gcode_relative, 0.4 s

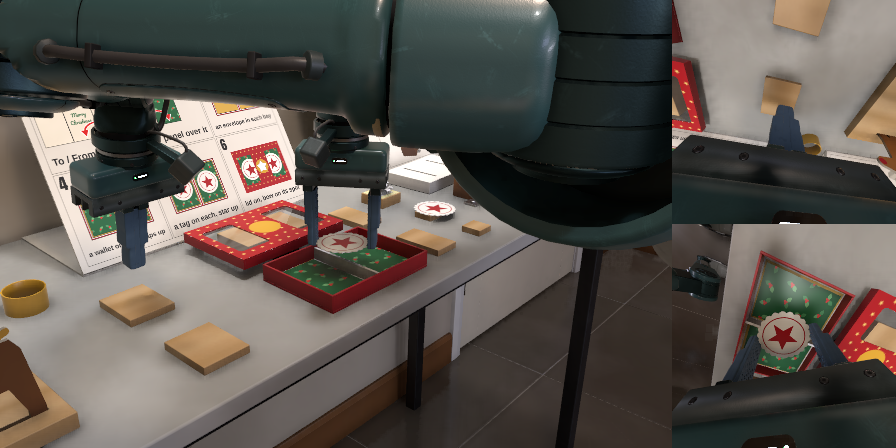R 462 -52 59, 0 1 -100, 83 56 0, 65. L 569 182 78, 12 0 -99, 1 100 0, 0. Base. Camera -86 539 398, 64 -67 -37, -73 -69 -1

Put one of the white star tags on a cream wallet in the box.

T1 G91 G1 X3.6 Y29.1 Z1.9 A0.0 B0.0 C0.0 S62.7
T2 G91 G1 X4.2 Y5.5 Z0.8 A-0.1 B-0.4 C-0.1 S0.1
